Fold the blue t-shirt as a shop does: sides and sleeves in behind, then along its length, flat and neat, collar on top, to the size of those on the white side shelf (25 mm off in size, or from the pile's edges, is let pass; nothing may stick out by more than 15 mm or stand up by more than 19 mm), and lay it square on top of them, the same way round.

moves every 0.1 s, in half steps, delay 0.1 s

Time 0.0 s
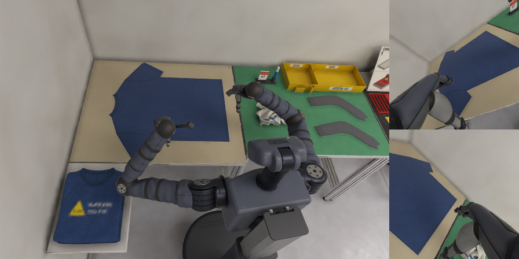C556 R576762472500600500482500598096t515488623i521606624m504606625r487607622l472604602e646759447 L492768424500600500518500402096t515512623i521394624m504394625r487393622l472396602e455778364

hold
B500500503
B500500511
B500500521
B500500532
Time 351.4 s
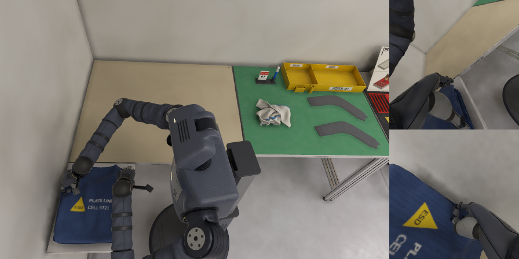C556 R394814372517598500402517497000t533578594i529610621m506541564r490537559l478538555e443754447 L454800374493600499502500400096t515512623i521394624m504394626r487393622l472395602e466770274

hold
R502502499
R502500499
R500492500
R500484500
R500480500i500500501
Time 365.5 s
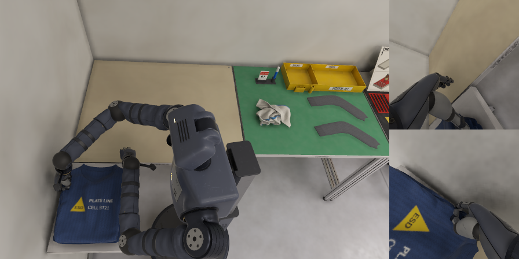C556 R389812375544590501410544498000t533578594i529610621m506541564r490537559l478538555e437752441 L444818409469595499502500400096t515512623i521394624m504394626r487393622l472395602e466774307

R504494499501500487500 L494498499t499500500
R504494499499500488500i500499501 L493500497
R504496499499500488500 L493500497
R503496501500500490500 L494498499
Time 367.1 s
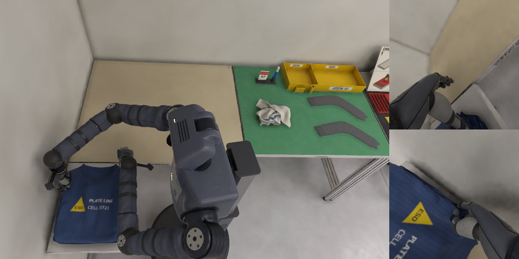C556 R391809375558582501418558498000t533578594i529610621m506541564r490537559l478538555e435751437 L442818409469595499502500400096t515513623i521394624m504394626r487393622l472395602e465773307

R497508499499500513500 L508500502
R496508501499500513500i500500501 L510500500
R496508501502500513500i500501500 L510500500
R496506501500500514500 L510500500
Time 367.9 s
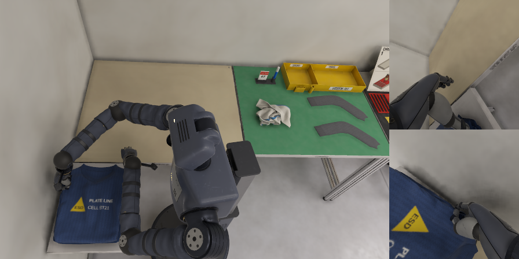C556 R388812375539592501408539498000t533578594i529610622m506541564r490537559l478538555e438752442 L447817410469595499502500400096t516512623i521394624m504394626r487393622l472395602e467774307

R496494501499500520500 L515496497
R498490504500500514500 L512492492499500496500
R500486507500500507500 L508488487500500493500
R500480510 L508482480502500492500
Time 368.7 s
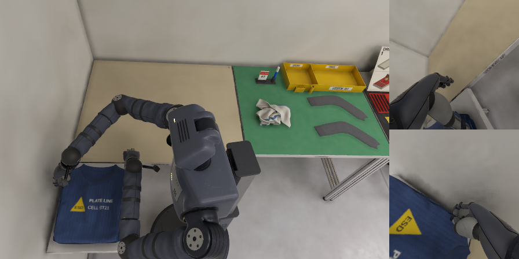C556 R386805378523597501403523498000t533578594i529610621m506541564r490537559l478538555e441749449 L452812403476597500502500400096t516512623i521394624m504394626r487393622l472395602e466774300

R503476522 L504478461500500490500
R504478524501500497500 L504480456499500491500
R505480528 L503480452499500491500
R507482532501500497500 L504482449499500491500
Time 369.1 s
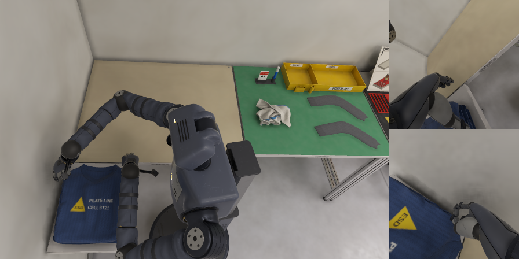C556 R387800383524597501403524498000t533578594i529610621m506541564r490537559l478538555e442746453 L453807394482598500502500400096t516512623i521394624m504394626r487393622l472395602e465773292

R507480532499500496500 L502482447500500490500
R509482530 L502482447500500493500
R507484532501500497500 L502484450500500493500e499484452
R508486529 L501488456500500493500
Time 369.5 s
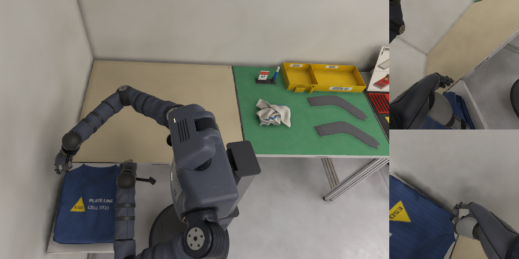C556 R389795391526597500404526497000t533578594i529610621m506541564r490537559l478538555e446743459 L454802381489599500502500400096t516512623i521394624m504394626r487393622l472395602e465771278

R505488525501500497500 L499488460498500494500
R504494517 L500492476
L502498492
R500500500
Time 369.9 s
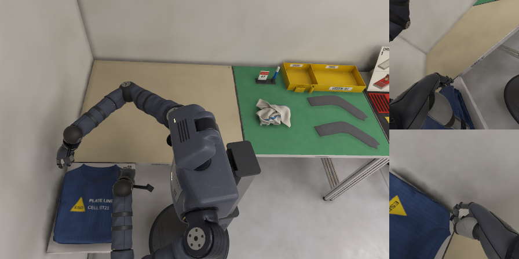C556 R390793395528596501404528498000t533578594i529610621m506541564r490537559l478538555e448742462 L454800374492600500502500400096t516512623i521394624m504394626r487393622l472395602e466769273

hold
L500500500502500499500
hold
hold
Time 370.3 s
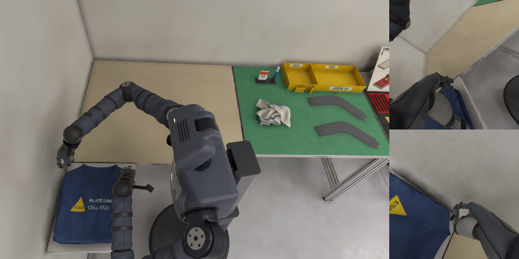C556 R390793395528596501404528498000t533578594i529610621m506541564r490537559l478538555e448742462 L455800374493600500502500400096t516512623i521394624m504394626r487393622l472395602e466769273

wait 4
L500500500
hold
hold
R504494495500498500500 L503494491
R509488489 L505488482
R514482485500496500500 L506484477499500498500
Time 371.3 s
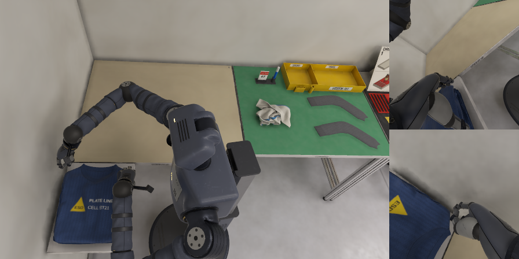C556 R390792395528596501404528497000t533578594i529610621m506541564r490537559l478538555e448742462 L455799373493600500502500400096t516512623i521394624m504394626r487393622l472395602e466769272

R516480484 L508482473
R516480484501496497500 L508480470501500497500
R516478481501494497500 L509478467
R517476479500494500500e491488494 L509476464
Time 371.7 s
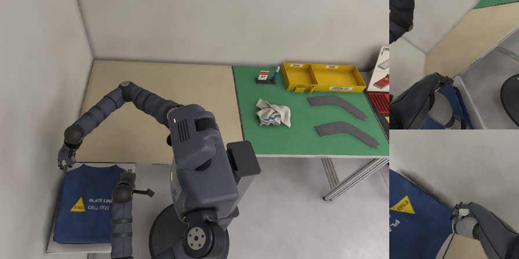C556 R394788391529596502404529494000t533578594i529610621m506541564r490537559l478538555e447741461 L457795367494600500502500400096t516512623i521394624m504394626r487393622l472395602e467767267

R518474478500496500500 L509476464501500497500
R521474478501496497500 L511476463
R520474479499494498500 L510474462498500497500
R520474479500494500500 L510474462498500497500
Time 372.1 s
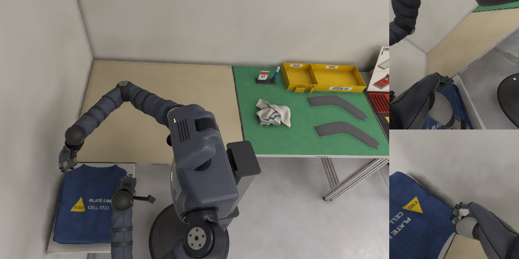C556 R399782386529596503405529489000t533578594i529610621m506541564r490537559l478538555e444738459 L459789358496600500502500400096t516512623i521394624m504394626r487393622l472395602e469763258

R518474478502494499500 L510474462501500497500
R518474478501494497500 L510474462501500497500
R518474478499494498500 L511476463
R520476479 L511478466501500497500
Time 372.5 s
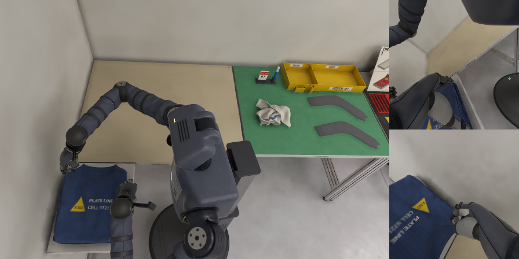C556 R402777382529595505406530486000t533578594i529610621m506541564r490537559l478538555e443737457 L461784350498600500502501400096t516512623i521394624m504394626r487393622l472395602e471760252

R519478482502496499500 L509478467
R516480484501496497500 L508480470498500497500
R513480484499496498500 L508482473
R513484486500496500500 L506484477501500497500
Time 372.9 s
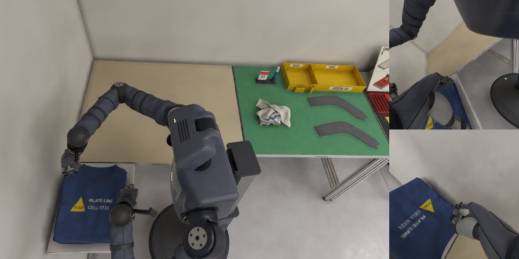C556 R406772378530595505406531483000t533578594i529610621m506541564r490537559l478538555e440736455 L463779343499600500502500400096t516512623i521394624m504394626r487393622l472395602e475757246

R511486488500496500500 L504486481
L502492489
R502498499
hold
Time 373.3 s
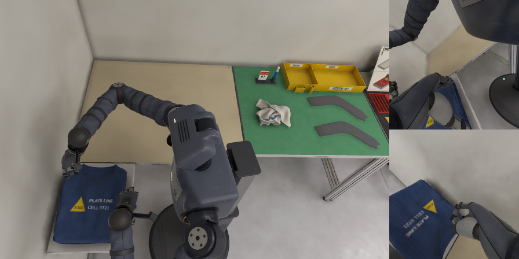C556 R408769375530595506407530481000t533578594i529610621m506541564r490537559l478538555e439735453 L464777340500600501502501400096t516512623i521394624m504394626r487393622l472395602e477755242

L501500502
hold
hold
hold
hold
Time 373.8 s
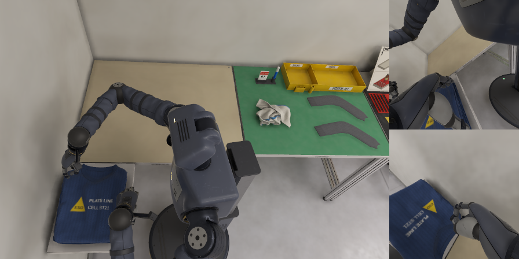C556 R408769376530595506407531481000t533578594i529610621m506541564r490537559l478538555e439735453 L464777340500600501502501400096t516512623i521394624m504394626r487393622l472395602e477755242

hold
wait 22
R496506501 L496508519498500501500
R491514501500502500500 L493516539499500503500
R488520504501502502500 L491520550501500504500
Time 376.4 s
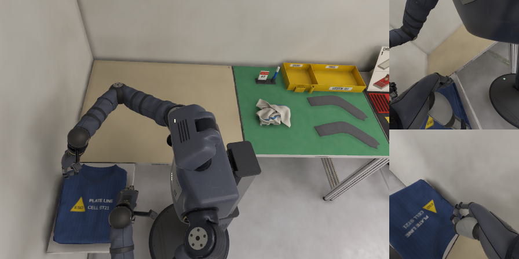C556 R407770376530595506407531481000t533578594i529610621m506541564r490537559l478538555e439736453 L464778342500600500502500400096t516512623i521394624m504394626r487393622l472395602e476755244

R487520502499502503500 L490522553501500504500
R488520501499504503500 L491524555499500506500
R488522501499504503500 L491526557500500507500
R487524502499504503500 L490526560500500507500
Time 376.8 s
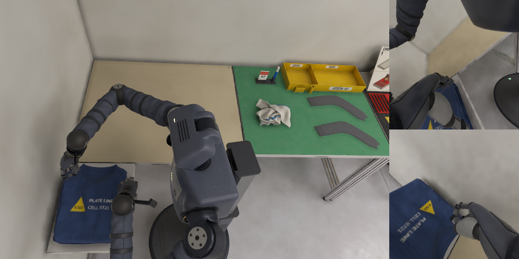C556 R404775376529596505406529484000t533578594i529610621m506541564r490537559l478538555e439737453 L461783354496600500502500400096t516512623i521394624m504394626r487393622l472395602e469760254

R485524503 L490526560500500507500
R485524503499504503500 L489528561500500507500
R487526502499504503500 L490528563500500507500
R486526500499504503500 L492528562500500507500
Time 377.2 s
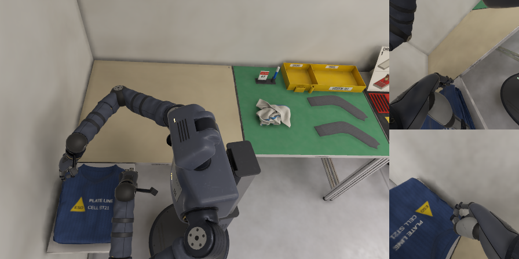C556 R401781377527596504405528486000t533578594i529610621m506541564r490537559l478538555e440740453 L458790368491600499502499400096t516512623i521394624m504394626r487393622l472395602e465764267

R486526500499504503500e501502502 L490530560501500509500
R487526502499504503500e502502503 L489530558501500509500
R488526504501504504500 L490528556500500507500
R488526501501504504500 L490528553500500507500
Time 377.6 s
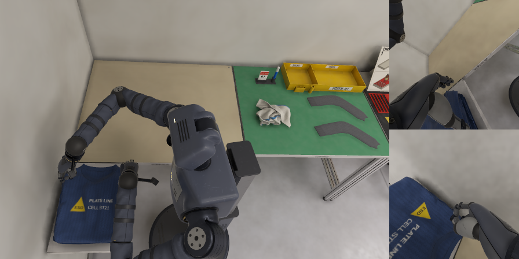C556 R398786377526597503404526489000t533578594i529610621m506541564r490537559l478538555e440741453 L456796381486599499502499400096t516512623i521394624m504394626r487393622l472395602e462767279

R490526500499506503500 L491530550501500509500
R490526500498506504500 L492528545501500509500
R491526501498504504500 L494528541501500509500
R492526503501504504500 L493528536501500509500
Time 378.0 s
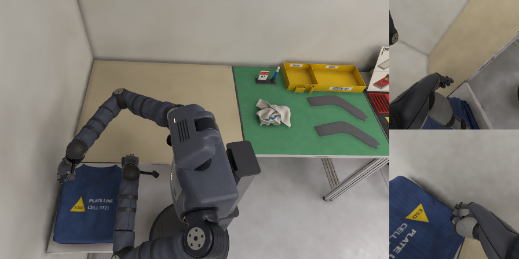C556 R395793377523597502403523493000t533578594i529610621m506541564r490537559l478538555e441744452 L454803392480598499502499400096t516512623i521394624m504394626r487393622l472395602e462770290

R494524502501506504500 L494528531501500509500
R497524499499506503500 L495526525501500509500
R497524499499504503500 L496526519500500507500
R497524499499502503500 L496526512500500507500
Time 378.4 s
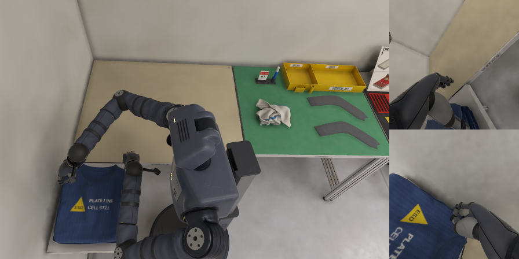C556 R394798377521598501402521496000t533578594i529610621m506541564r490537559l478538555e442746452 L452809399474596499502500400096t516512623i521394624m504394626r487393622l472395602e464772296

R498524501499502503500 L497526507
R500522500 L496526505499500503500
R500520500 L495524503499500503500
R500518500501500502500 L495522503
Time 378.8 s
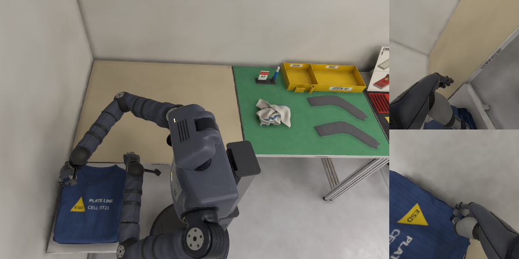C556 R394803377519598500402519497000t533578594i529610621m506541564r490537559l478538555e443749452 L451815401471596499503499400096t516512623i521394624m504394626r487393622l472395602e466774298

R500518500 L497518502501500502500
R500516500499500503500 L496512501
R500516500 L493506500
R500516500 L491500501
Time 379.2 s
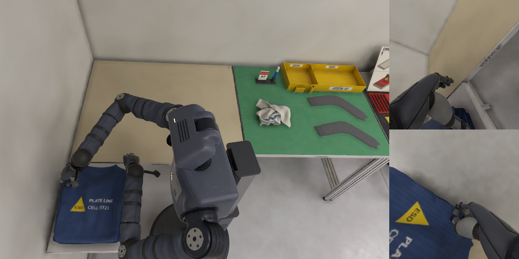C556 R393807377518598501402518497000t533578594i529610621m506541564r490537559l478538555e443751452 L450818401470595499503500400096t516512623i521394624m504394626r487393622l472395602e467775298

R502516499 L491498501
R502514499 L490498500
R502512499 L489498498
R502510499 L489500498
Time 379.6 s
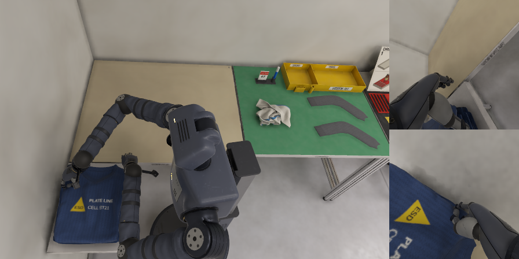C556 R394811377518598500402518497000t533578594i529610621m506541564r490537559l478538555e444752451 L448818401470595499503500400096t516512623i521394624m504394626r487393622l472395602e466775298

R503510501 L489500498
R503510501 L490498500
R502508499 L490498500
R500506500i500499500 L493498500
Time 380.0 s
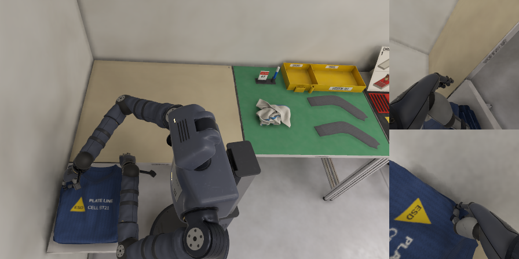C556 R394813377518598501402518497000t533578594i529611621m506541564r490537559l478538555e445753451 L445818401470595499503500400096t516512623i521394624m504394626r487393622l472395602e465774298

R500504500 L494498499
L494498499t499501500
R502502499 L494500499
L496500501
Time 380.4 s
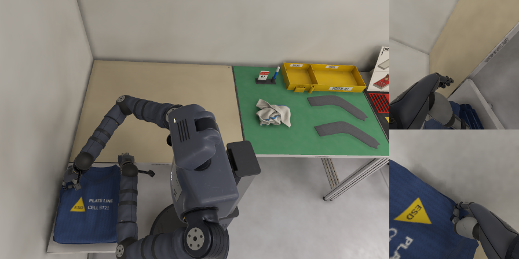C556 R394813377517598500402517497000t533578594i529610621m506541564r490537559l478538555e445753451 L444818401470595499503500400096t515513623i521394624m504394626r487393622l472395602e465773298

R500502500 Lt500499500
R500502500
Ri500498501 L499500498
hold
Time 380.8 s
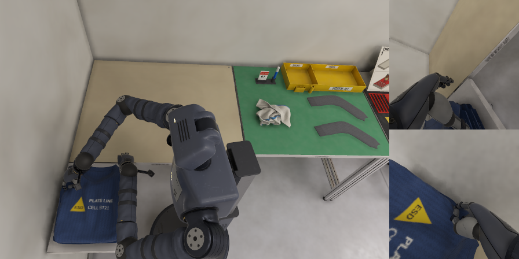C556 R394813377517598500402517497000t533578594i529611621m506541564r490537559l478538555e445754451 L443818401470595499503500400096t515512623i521394624m504394626r487393622l472395602e465773298

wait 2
L500500500
hold
L503500501t499500500
R500500500 L506500501
R500498500 L507500500
R502496499i501498501 L509498499
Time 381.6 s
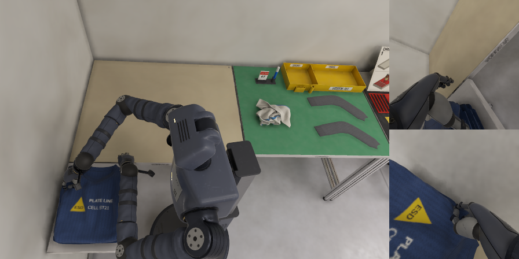C556 R394813377517598500402517497000t533578594i529610621m506541564r490537559l478538555e445754451 L444818401470595499503500400096t515512623i521394624m504394626r487393622l472395602e465773298

R502494499 L512500499501500502500
R499490498 L513500501
R499486498 L514498500
R502484499e494486502 L516498501
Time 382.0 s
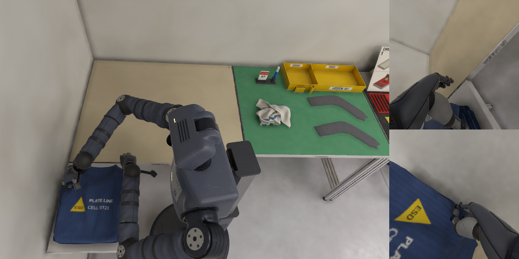C556 R394812377518598500402518497000t533578594i530609622m506541564r490537559l478538555e445753451 L447817401469595499503500400096t515512623i521394624m504394626r487393622l472395602e466774298

R501480502i499501499 L517498500
R498474501 L516496499
R498472504501500497500 L513490494499500496500
R496472508499500496500 L512484489499500491500
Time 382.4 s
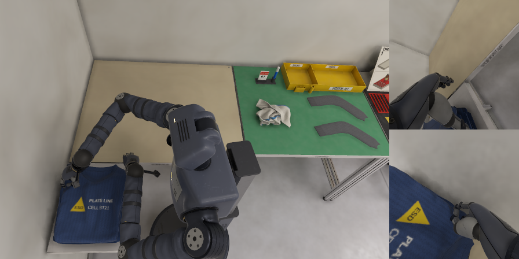C556 R394807377518598500402518497000t533578594i529609621m506541564r490537559l478538555e444750452 L450817401469595499503500400096t515512623i521394624m504394626r487393622l472395602e467775298

R495474513499502496500 L509476482500500490500
R493474517501500494500 L507472478500500490500
R492474520501500494500 L506472474499500491500
R494476523499500496500 L506472469499500491500
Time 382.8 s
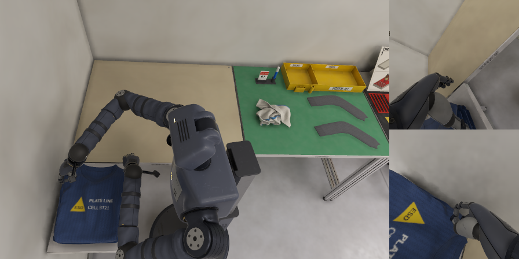C556 R393801381522598501402522498000t533578594i529610621m506541564r490537559l478538555e443747453 L452811397476597499503500400096t515512623i521394624m504394626r487393622l472395602e465774294

R495480525499500496500 L504474463500500490500
R494482526 L504476461500500490500
R495484528502500496500 L503476454500500490500e493484459
R496486529501500494500 L503478452499500488500
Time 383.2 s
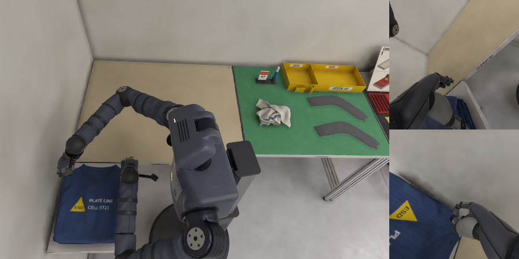C556 R391797386524597501403524498000t533578594i529610621m506541564r490537559l478538555e445745457 L454806388483599500503500400096t515512623i521394624m504394626r487393622l472395602e464772287

R494486531 L502480450499500488500
R496488529501500497500 L501482453499500491500
R498490526501500497500 L502484457500500493500
R498494521 L501488466501500494500
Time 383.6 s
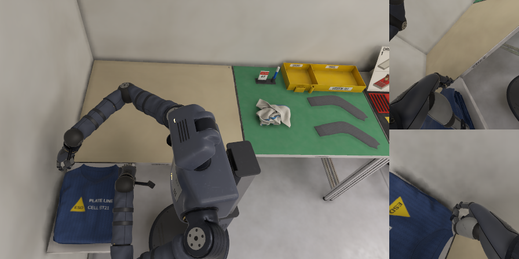C556 R391794393527596501404527498000t533578594i529610621m506541564r490537559l478538555e447742460 L454801378491600500502500400096t515512623i521394624m504394626r487393622l472395602e464769277

R498496511 L501494480
hold
hold
hold
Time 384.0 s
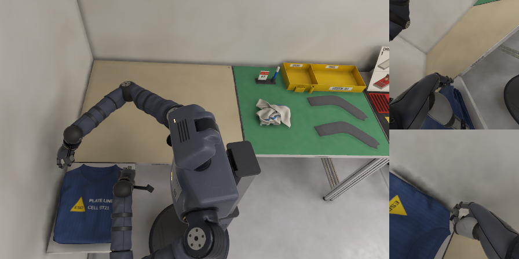C556 R390793395528596501404528498000t533578594i529610621m506541564r490537559l478538555e448741462 L455800374492600500502500400096t515512623i521394624m504394626r487393622l472395602e465768273

hold
hold
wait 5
R508494497499498498500 L504492488
R515486497499496498500 L507486475499500498500
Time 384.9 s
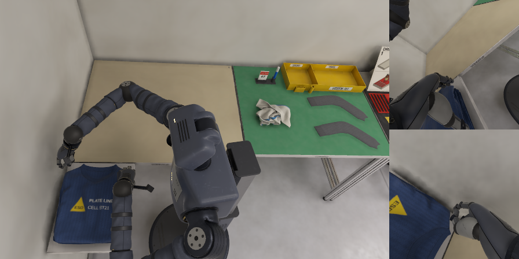C556 R391793395528596501404528497000t533578594i529610621m506541564r490537559l478538555e448741462 L455800373492600500502500400096t515512623i521394624m504394626r487393622l472395602e465767272

R518480495500494500500 L509480467
R520476494500494500500 L512478465501500497500
R524474493502494499500 L513476459
R527474493502494499500 L514474457501500497500
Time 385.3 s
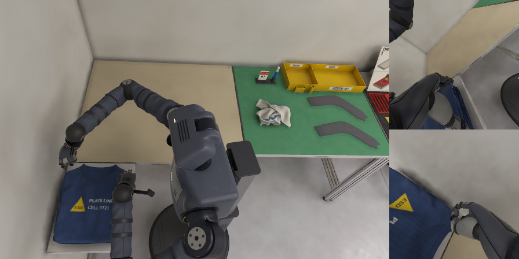C556 R395788394528596502404528494000t533578594i529610621m506541564r490537559l478538555e448740463 L457796367494600500503500400096t515512623i521394624m504394626r487393622l472395602e466766267

R527472493499492498500 L514472454
R527470493499492498500 L515470451498500497500
R530468491501492497500 L516470450
R530468491502492499500e499480506 L518470449501500497500
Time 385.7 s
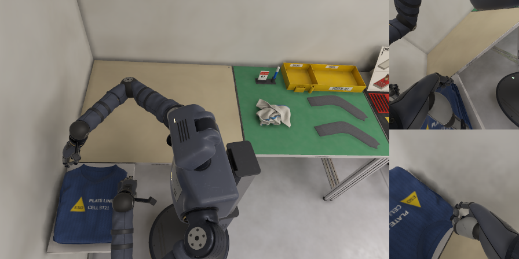C556 R401782393529596504405529488000t533578594i529610621m506541564r490537559l478538555e449738465 L460789356495600500503500400096t515512623i521394624m504394626r487393622l472395602e469762257

R530468491500490500500e502480506 L517470447501500497500
R532468493501492497500 L515468448499500496500
R532470493501492497500 L516468450
R527470493499492498500 L515470451
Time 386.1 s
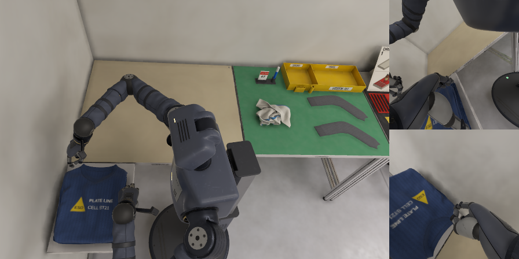C556 R408775391529595506406530482000t533578594i529610621m506541564r490537559l478538555e450734466 L464782344497600500503500400096t515512623i521394624m504394626r487393622l472395602e474757246

R527470493499492498500 L514472454498500497500
R527472493501492497500 L514474457
R524474493502494499500 L512476458501500497500
R522476492500494500500 L511478463
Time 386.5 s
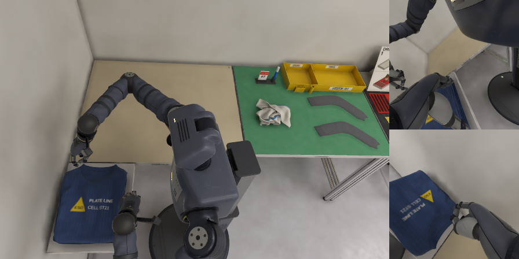C556 R414769390530595508408531477000t533578594i529610621m506541564r490537559l478538555e450732466 L467776334499600499503499400096t515512623i521394624m504394626r487393622l472395602e480751237

R518480495499494498500 L510480469
R515484497501496497500 L509484474499500498500
R509492499 L504492485
R504498499500498500500
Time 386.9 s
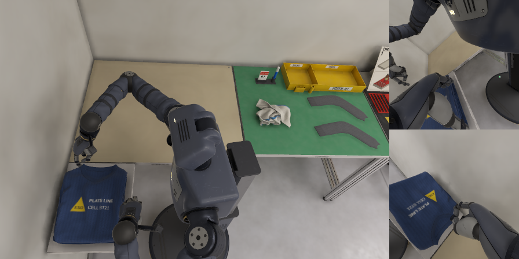C556 R418765389530595509409531474000t533578594i529610621m506541564r490537559l478538555e449731466 L469772328500600500503500400096t515512623i521394624m504394626r487393622l472395602e486747231

R500500500
hold
hold
Rt500499501
Rt499488513i498500501m500498508r500499502
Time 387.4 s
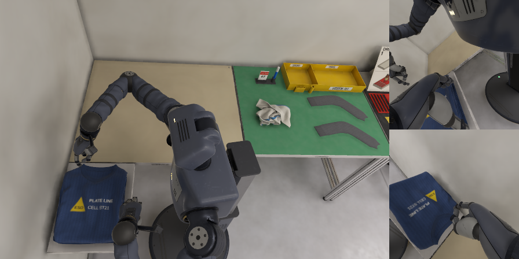C556 R418765389530595509409531473000t533578594i529610621m506541564r490537559l478538555e449731466 L469772327500600500503500400096t515512623i521394624m504394626r487393622l472395602e487747230

Rt495464527i496498502m499505534r500497522l502495508
Rt490438530i494495503m499531555r498517552l501501534
Rt486432518i494496502m499565549r497557558l496531552
Rt487445503m499559526r498570537l490562540
